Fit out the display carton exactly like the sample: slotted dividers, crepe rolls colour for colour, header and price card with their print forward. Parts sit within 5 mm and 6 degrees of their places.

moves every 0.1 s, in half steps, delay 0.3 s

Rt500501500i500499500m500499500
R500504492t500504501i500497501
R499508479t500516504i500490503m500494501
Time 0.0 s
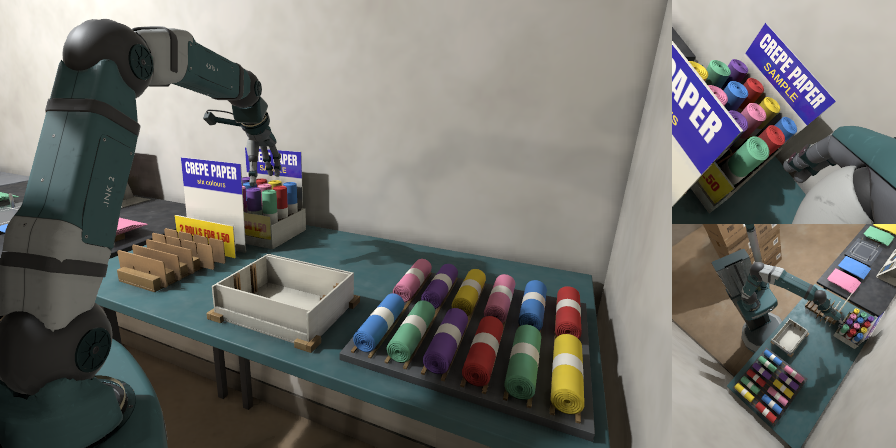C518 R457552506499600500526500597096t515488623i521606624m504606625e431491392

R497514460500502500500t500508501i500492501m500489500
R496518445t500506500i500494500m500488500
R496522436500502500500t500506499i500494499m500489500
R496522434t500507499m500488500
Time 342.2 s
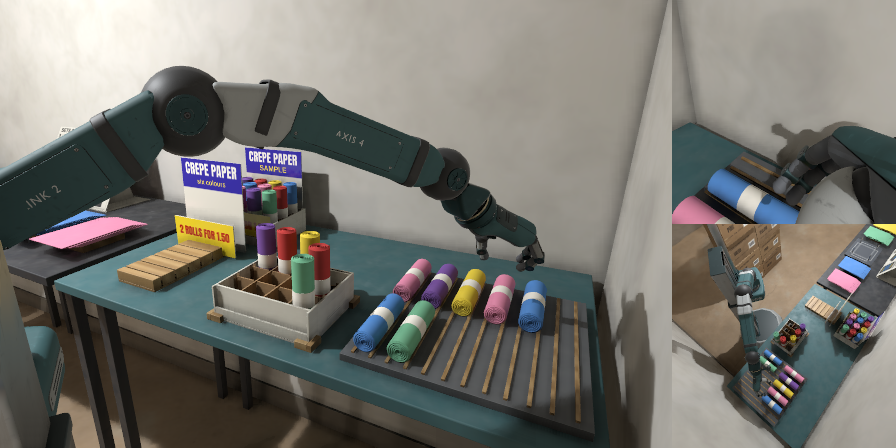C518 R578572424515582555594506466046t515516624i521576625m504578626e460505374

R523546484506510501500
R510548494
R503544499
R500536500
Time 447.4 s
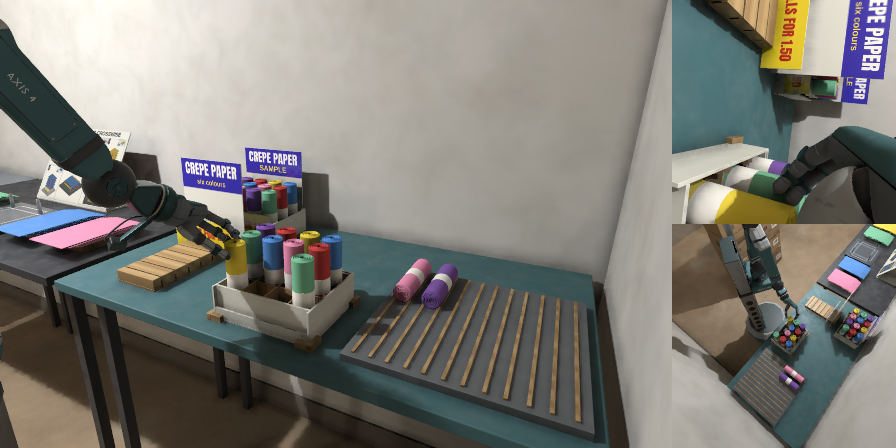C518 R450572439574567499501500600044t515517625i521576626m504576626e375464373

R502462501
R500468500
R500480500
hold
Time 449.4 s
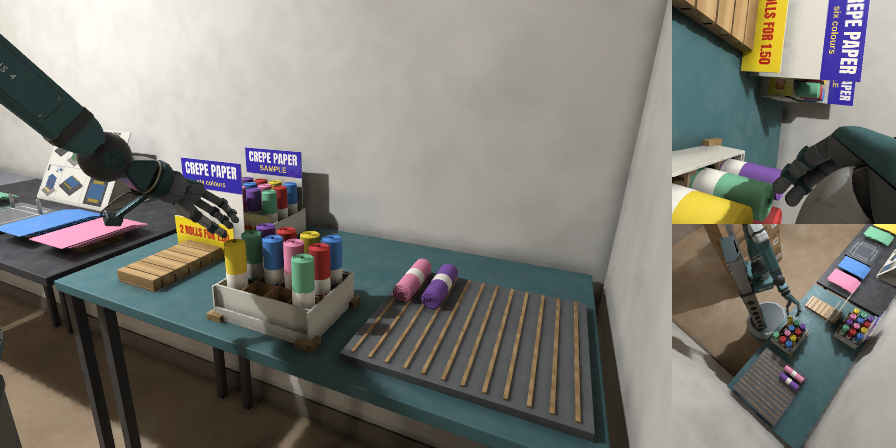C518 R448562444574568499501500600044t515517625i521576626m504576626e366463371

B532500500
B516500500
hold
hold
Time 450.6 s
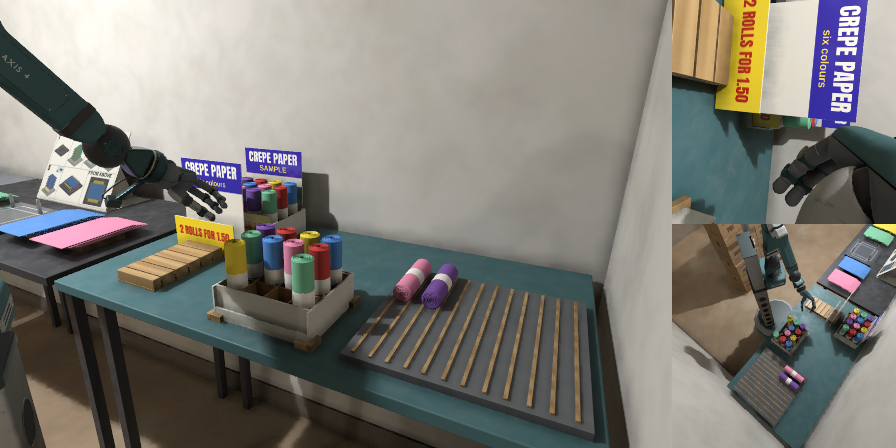C518 R438562465572569498505498600044t515517625i521576626m504576626e355463393

R555488489518528517500
R556488484518528517500m500501500
R557488483518528517500
R558488485519528515500
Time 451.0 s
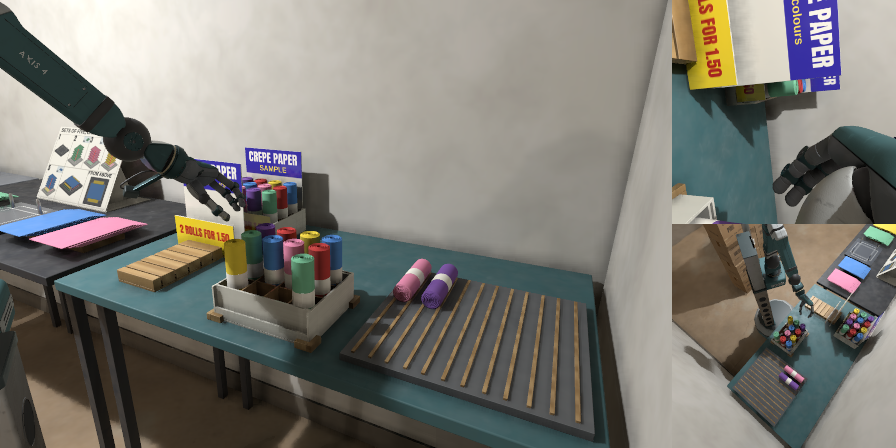C518 R448561463562578493524490597044t515517625i521576626m504576626e359464395

R557490487519528515500
R558490485519528515500
R559492484520528513500
R559492484520528513500
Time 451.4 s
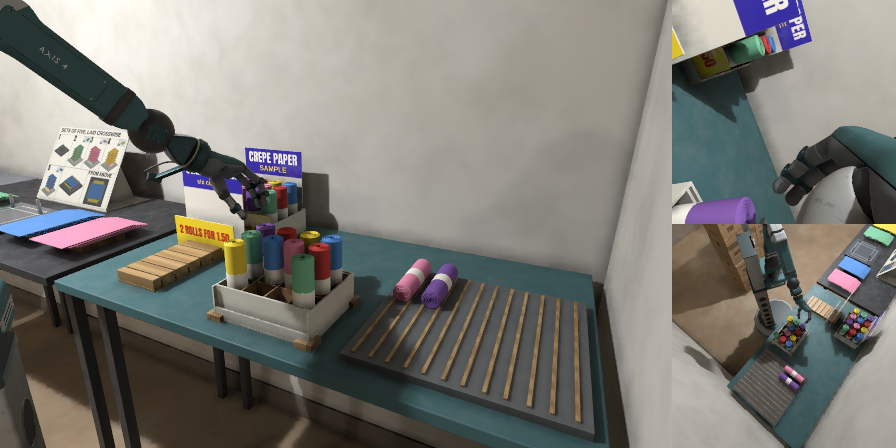C518 R459558461551586492545482588044t515517625i521576626m504577626e364465397

R559494484520528513500
R560492485520528513500
R562494483520528513500
R560496482520528513500
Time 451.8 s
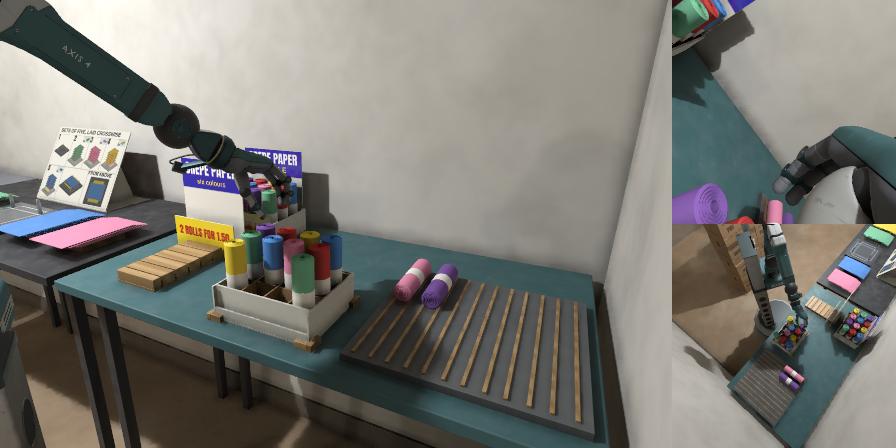C518 R471557458539592496564476573044t515517625i521576626m504577626e370467399

R561498480521528512500
R561500480519526511500t500499500i500501500
R563504482519526511500
R563506482521528512500
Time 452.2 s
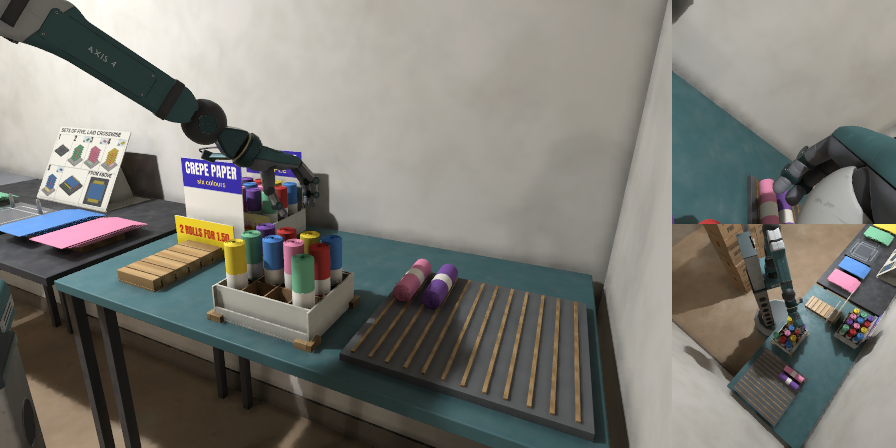C518 R483556455529596503580474555044t515517625i521576626m504577626e378469401

R565506481521528512500
R565506481522528510500
R565508481522528510500
R565510481522528510500
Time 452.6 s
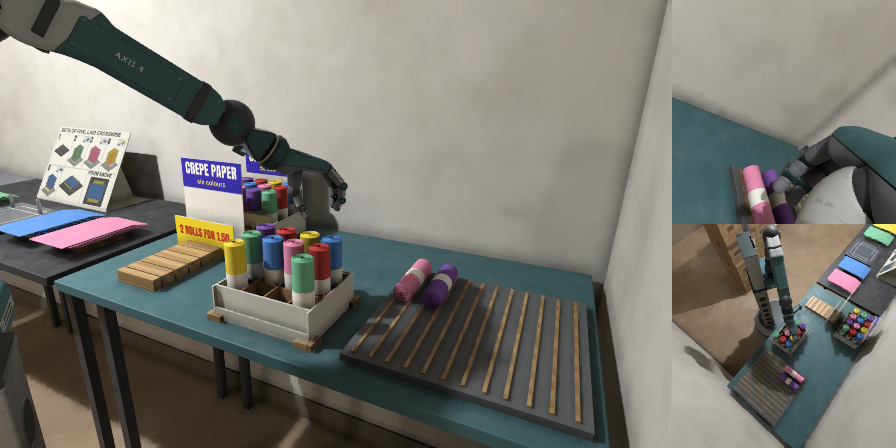C518 R495557452522597512591475534046t515516625i521577626m504577626e386474402

R567514479522528510500
R568516480522528510500
R571518480522528510500
R571520480523528508500
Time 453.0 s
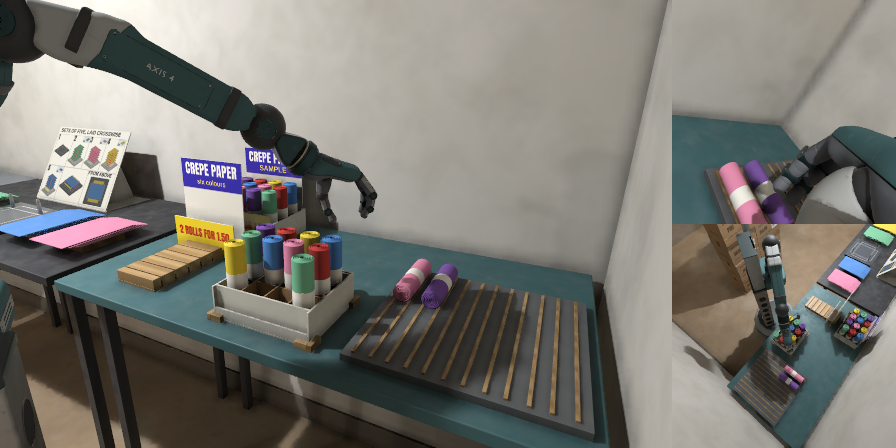C518 R509558449517596524597480511046t515516625i521577626m504577626e396480403

R572522478522528507500
R572522478522528507500
R571524480523528508500
R569526479523528508500
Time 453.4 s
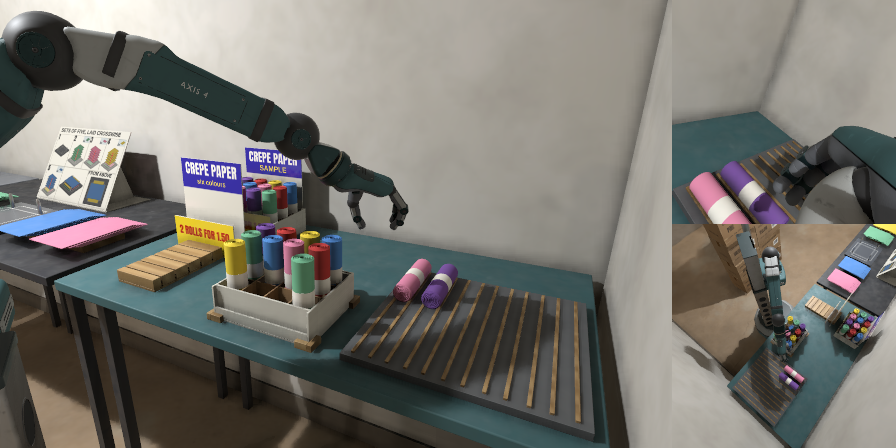C518 R524562446516592536599488488046t515516625i521577626m504577626e407489403

R569530479522526507500
R565538481520524506500
R550546485514518504500
R531552489509512501500
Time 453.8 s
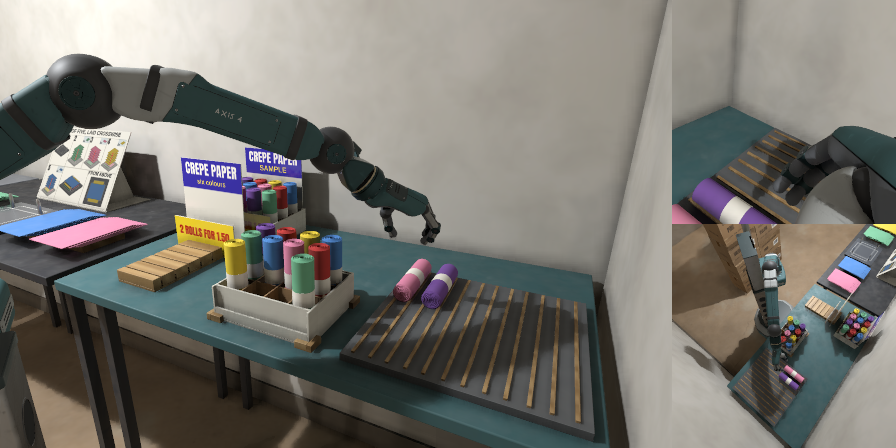C518 R538567442518586547594498467046t515516625i521577626m504577626e418502403

R514560493506506499500
R505564496
R501556498
R500540500500500500500
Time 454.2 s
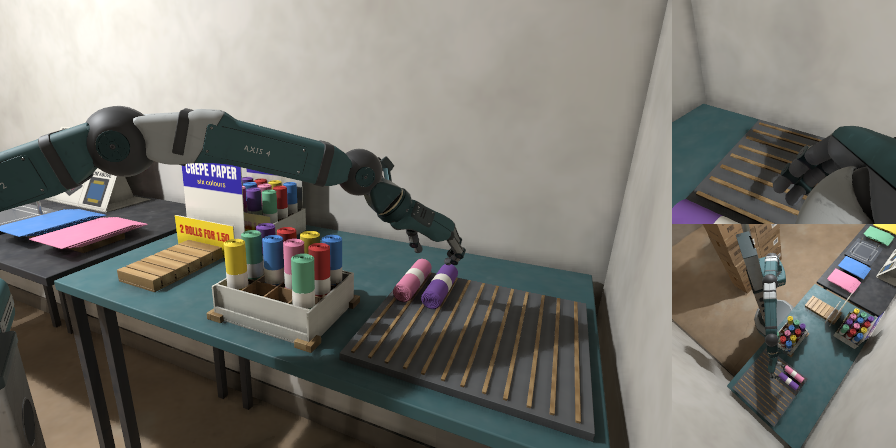C518 R549576440521582553589506455046t515516625i521577626m504577626e426518403

R498520499
hold
hold
hold
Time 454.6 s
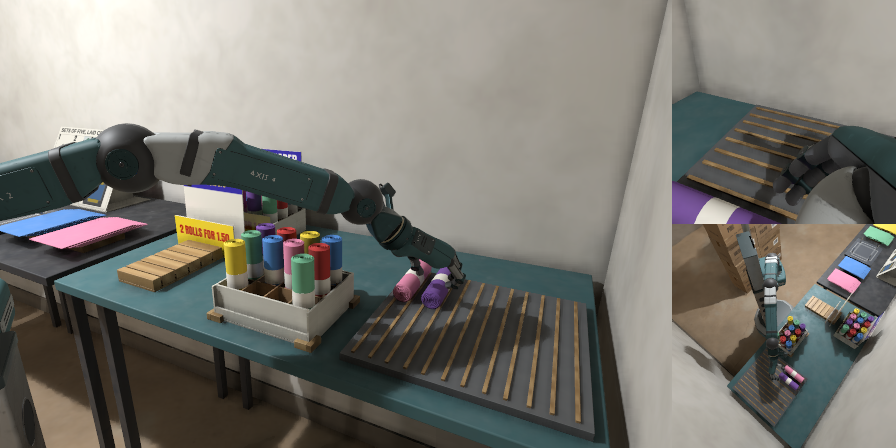C518 R550587439522581554589506454046t515516625i521577626m504577626e427524403

hold
R501504498
R501508498
R501512498
R500512500
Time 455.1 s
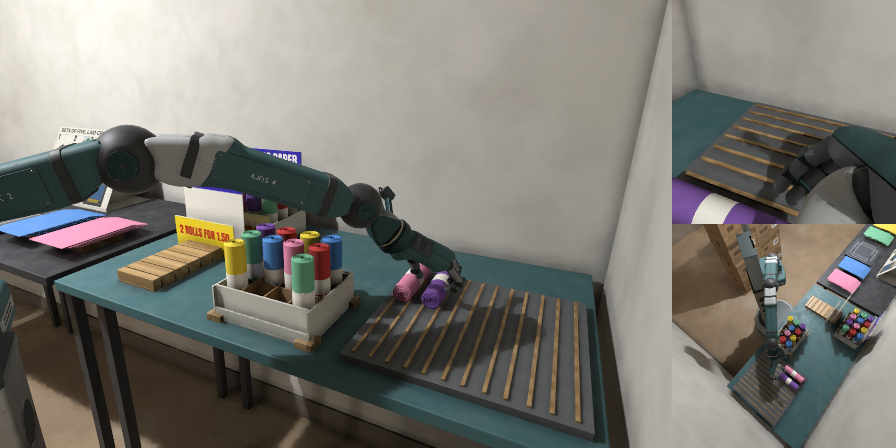C518 R550588439522581554589507454046t515516625i521577626m504577626e427524403

R500512500
R500512500
R500512500
R500512500
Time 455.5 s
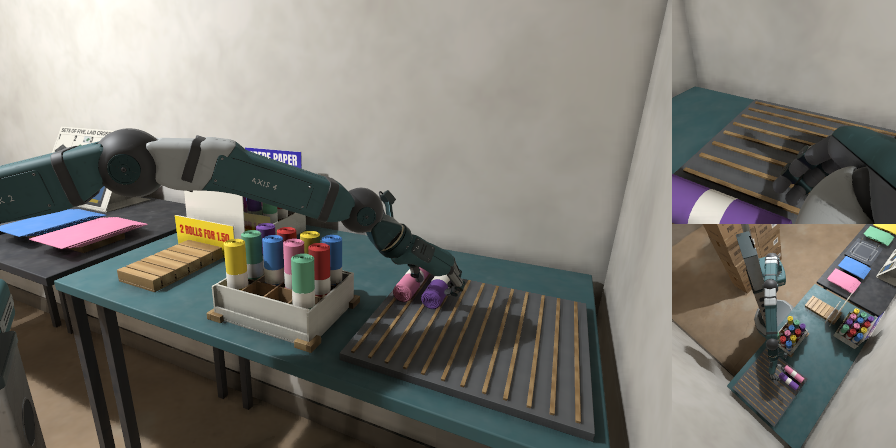C518 R550590439522581554589507454046t515516625i521577626m504577626e428525403

R500512500
R500512500
R500512500
R500512500
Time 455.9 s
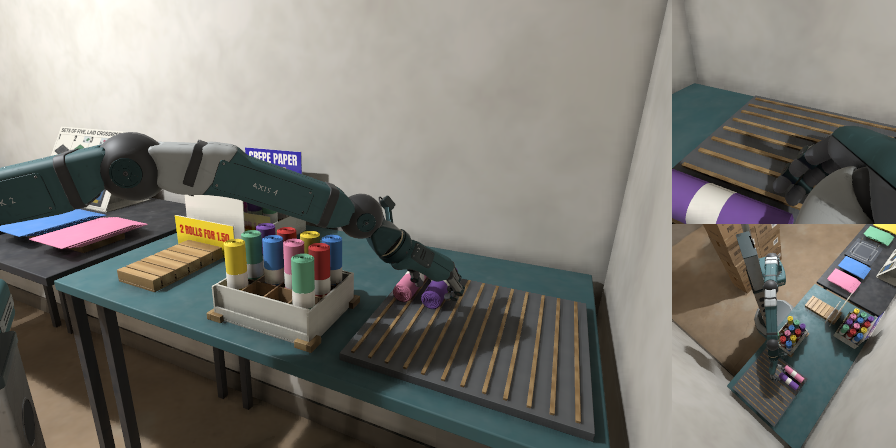C518 R550593439522581554589506454046t515516625i521577626m504577626e428527403

R500510500
R502510501
R501510503
hold
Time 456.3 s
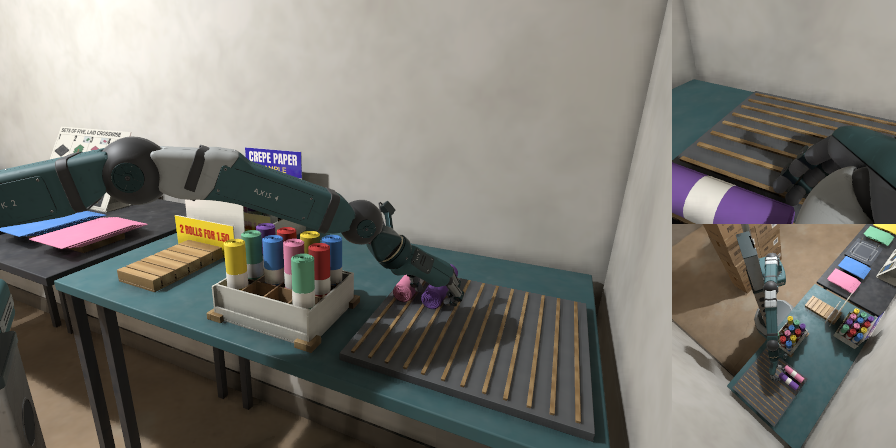C518 R550596439522581554589507454046t515516625i521577626m504577626e429528403

hold
hold
Rt500506500i500494500m500494500
hold
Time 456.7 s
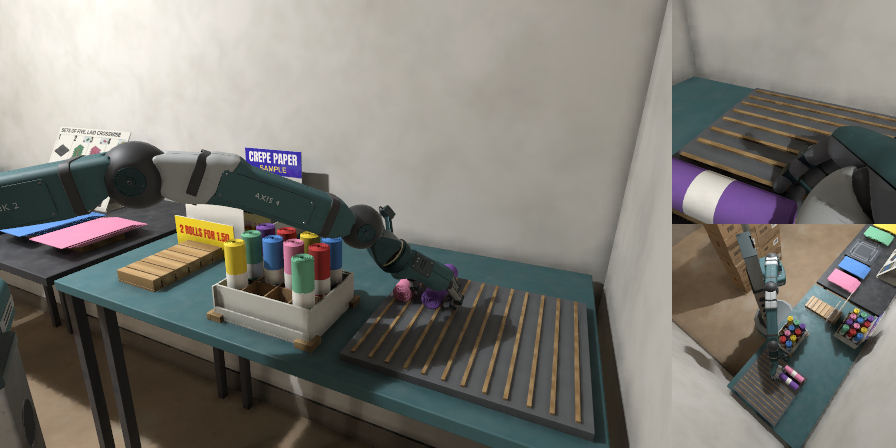C518 R550597440522581554589507454046t515516625i521577626m504577626e429530404

Ri500494500m500494500
Rt500501500i500498500m500499500
Rt500506499i500496499m500498499
Rt501514497i500492498m500496498
Rt501519495i499489497m501494498
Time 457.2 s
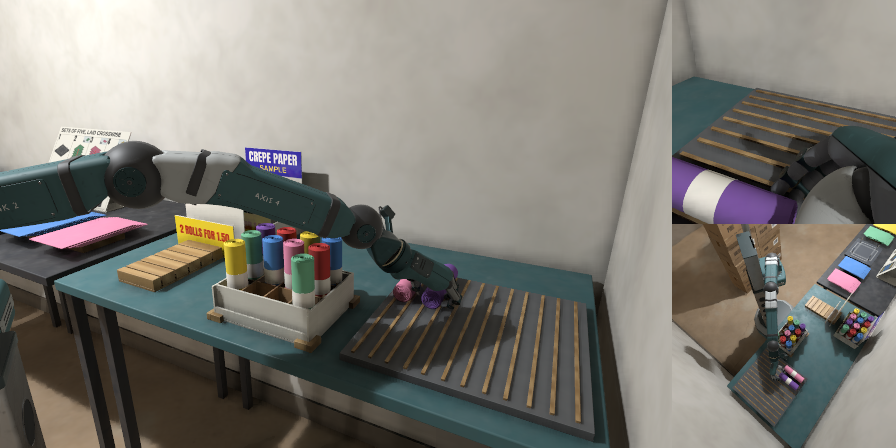C518 R550597440522581554589507454036t515520625i521571626m504572626e429529404

hold
Rt501518495i499488497m500492498
Rt501518496m500492498
hold
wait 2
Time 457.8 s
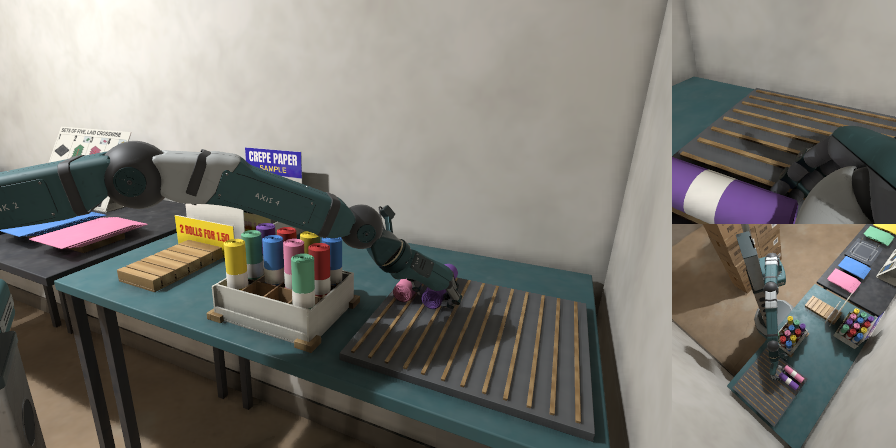C518 R550597440522581554589507454033t515523624i521570625m504571625e429529404

R500496500
R498488499
R498478499
R498472499
R500470500
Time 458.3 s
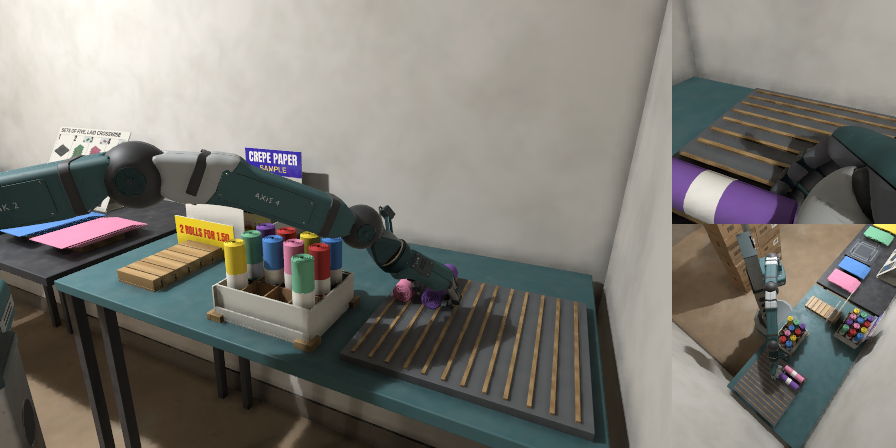C518 R550597440522581554589507454033t515522624i521570625m504571625e429529404

R500470500
R500470500
R500470500
R500482500
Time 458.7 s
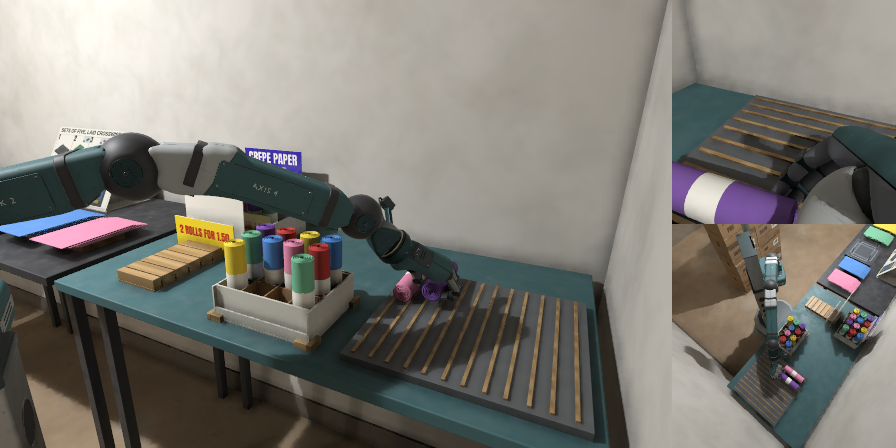C518 R550592439522581554589506454033t515522624i521570625m504571625e428526403

R500494500
hold
hold
R493490500498498499500
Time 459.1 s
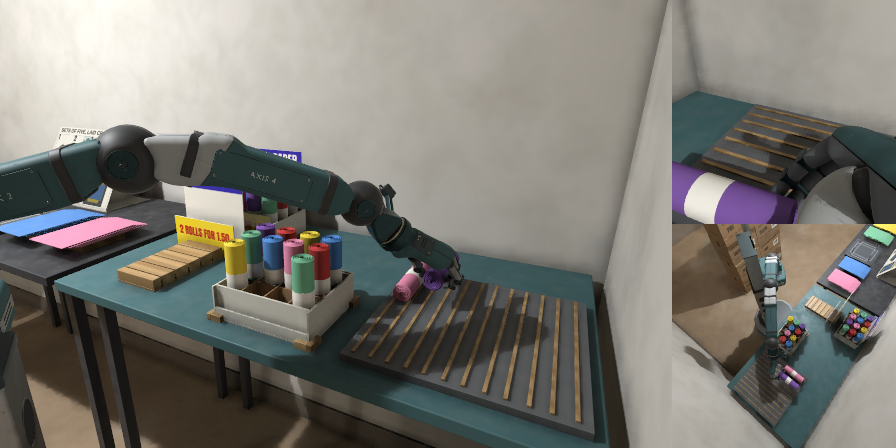C518 R550587439522581554589506454033t515522624i521570625m504571625e427524403

R488478499495494497500
R479460498491490496500
R473450497489488495500
R466434497484484494500
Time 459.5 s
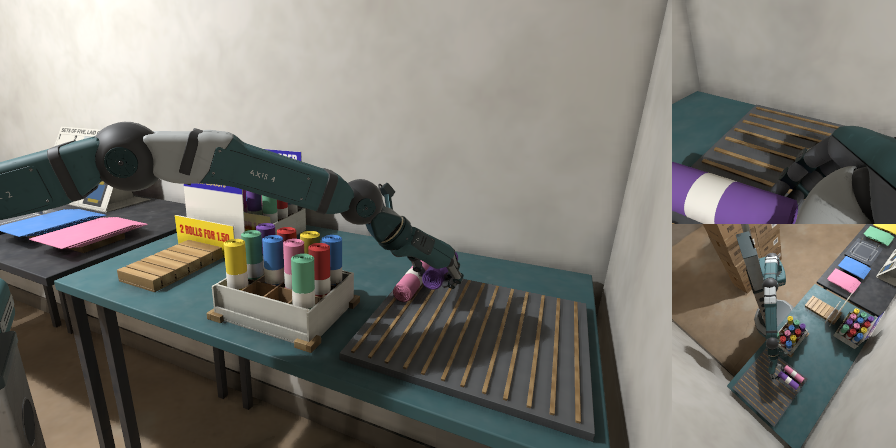C518 R549586439522582553589506455033t515522624i521570625m504571625e427523403

R460422495481482492500
R457412496479478491500
R455410496477478492500
R455416496477476492500
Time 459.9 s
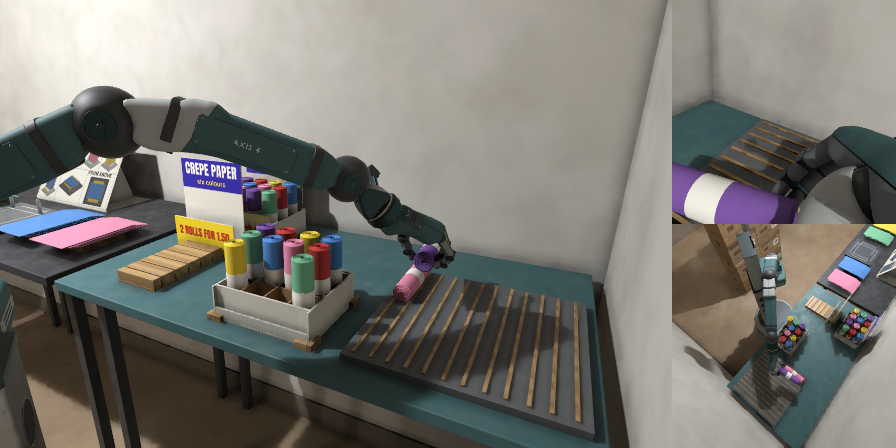C518 R543574438520586547593498464033t515522624i521570625m504571625e422511402

R455424496475476491500
R456434497475476491500
R458442498475476491500
R460448500473476490500
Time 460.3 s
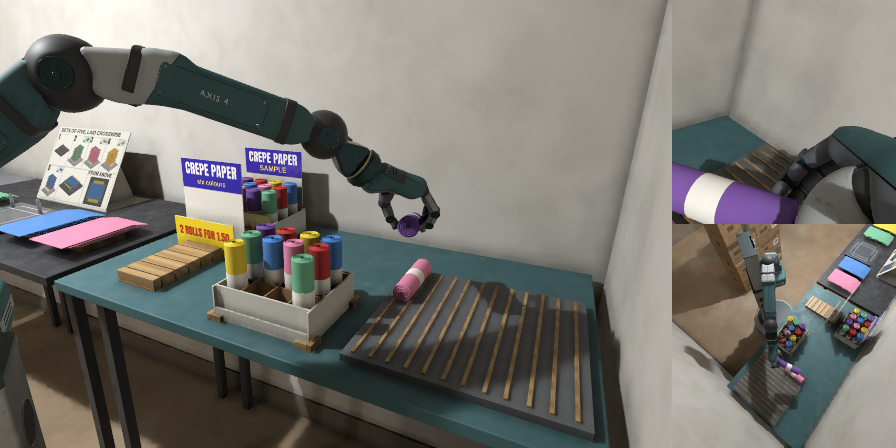C518 R534557436520591536597486481033t515522624i521570625m504571625e413495401

R461452498473476490500
R462458496473476490500
R463464497473476490500
R463468497473476490500
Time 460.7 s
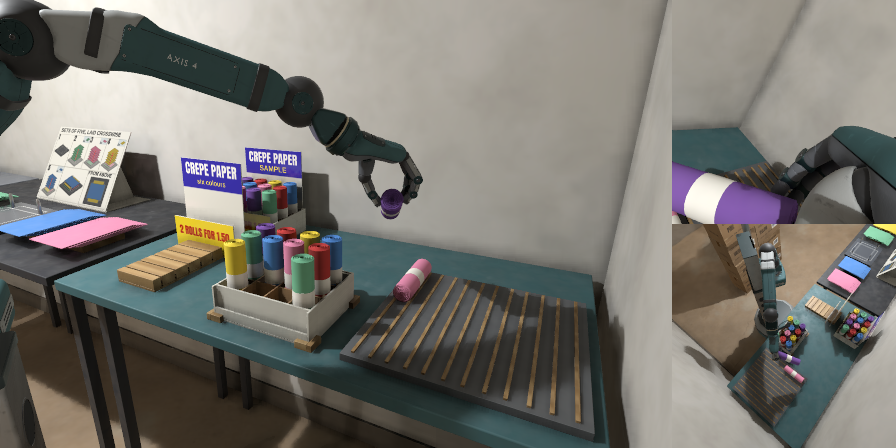C518 R525545435523595522597476502033t515522624i521570625m504571625e403484399

R463470497473478490500
R465476498474478488500
R464480500474478488500
R464482500473478490500
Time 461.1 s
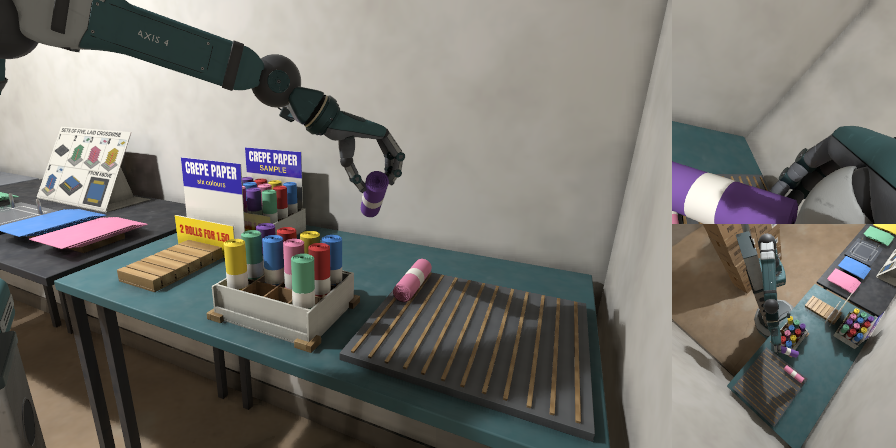C518 R518537434528596507593471524033t515522624i521570625m504571625e395478398

R464482500473478490500
R462484499472478488500
R461484501473478487500
R460484500473478487500
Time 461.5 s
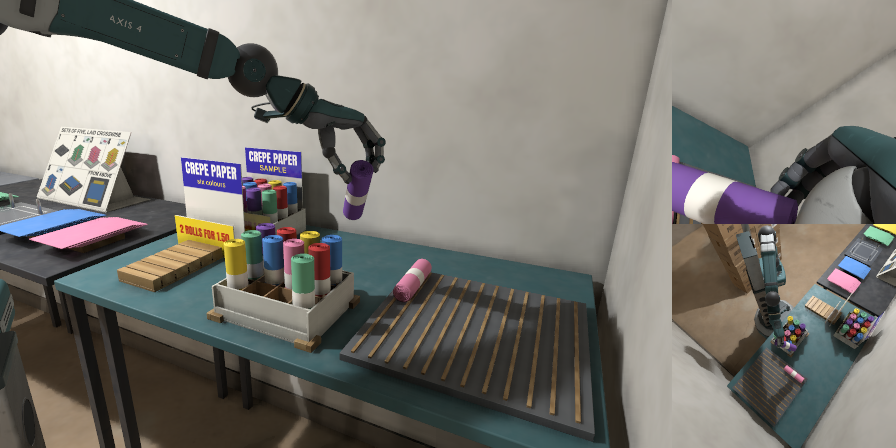C518 R511533433537593495584469544033t515522624i521570625m504571625e387473397

R458484498472478488500
R459486497472478488500
R457488496474480488500
R454490493474480488500
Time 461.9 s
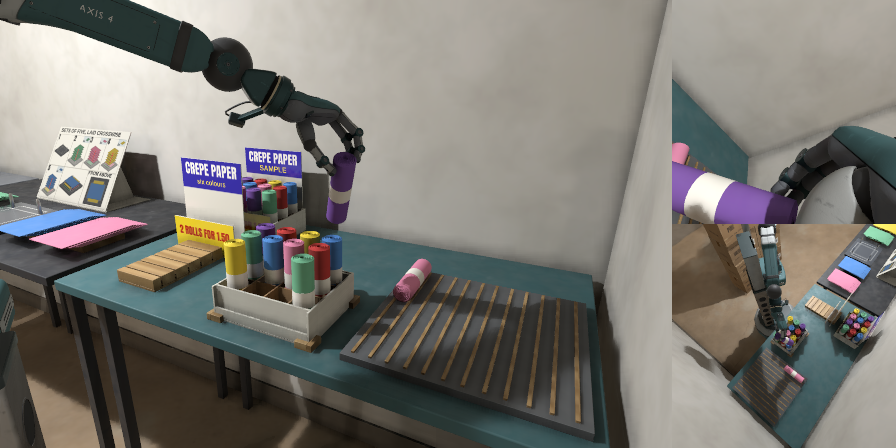C518 R503529432547587483573472563033t515522624i521570625m504571625e378469395

R448492492473480487500
R442496490473480487500
R435500490474480488500
R433506489476482489500
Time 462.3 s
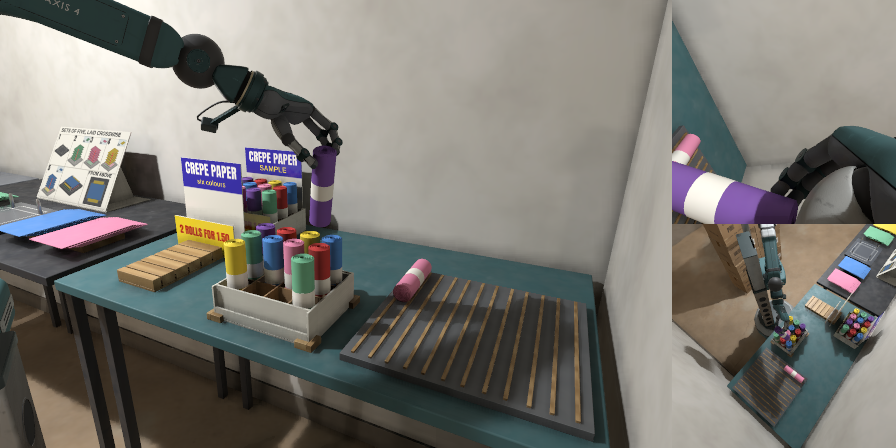C518 R494527430558577475560480578033t515522624i521570625m504571625e369466393

R436510488481484489500
R446518491484488492500
R459526492489492495500
R476536496494494498500
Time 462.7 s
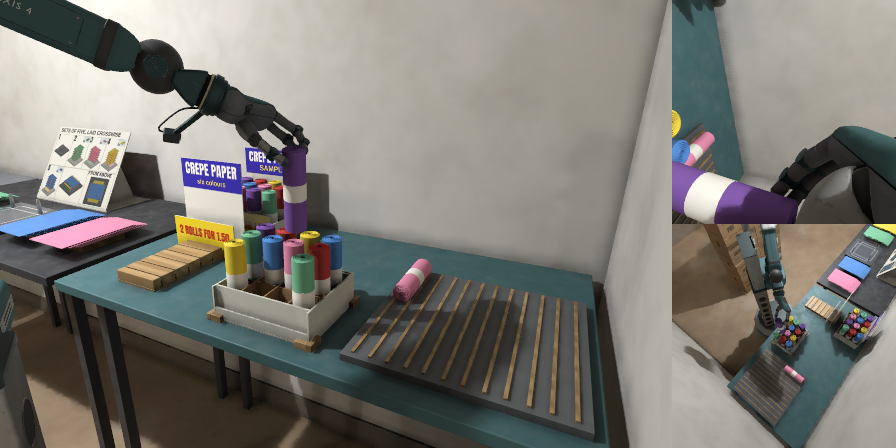C518 R481527428569566471547490588033t515522624i521570625m504571625e356463389

R488548499496498499500
R496564499
R501574498
R500574500
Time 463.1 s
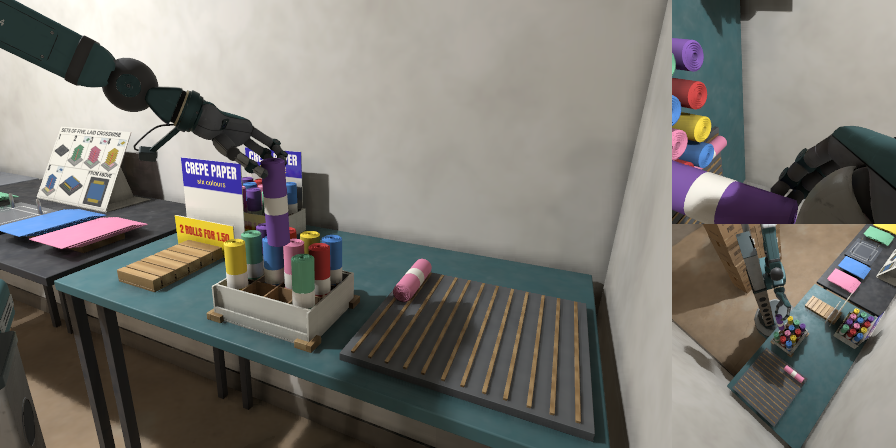C518 R473533427574561471541495591033t515522624i521570625m504571625e350462387

R499568502500500500500
R499550502
R499532502
R499516502
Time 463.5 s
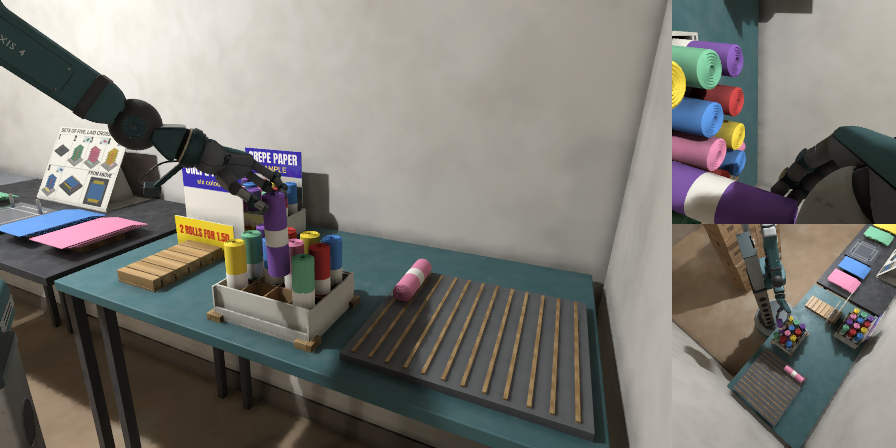C518 R473547427573561470541495591033t515522624i521570625m504571625e356463389

hold
R500500500
hold
hold
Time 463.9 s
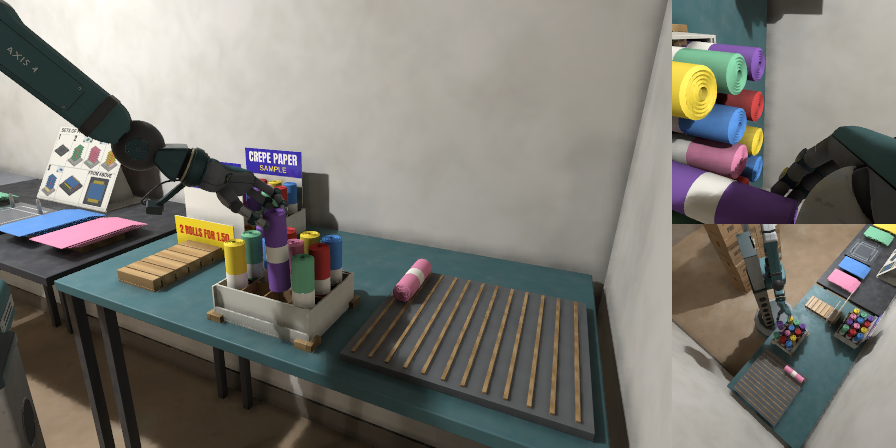C518 R473554427574561471541495591033t515522624i521570625m504571625e361464391

R501504498
R502508497502502501500
R502512497
R501512498
R500512500
R500510500
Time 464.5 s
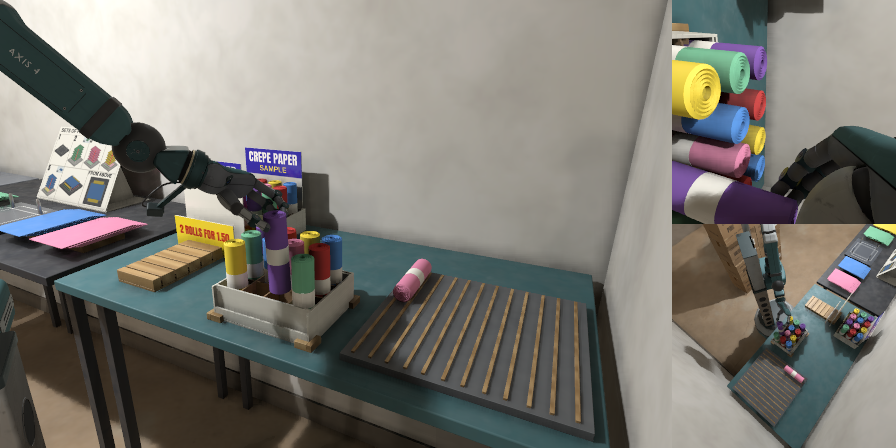C518 R474555427573561470541495591033t515522624i521570625m504571625e362464391

R500510500
R500512500
R500512500
R500512500
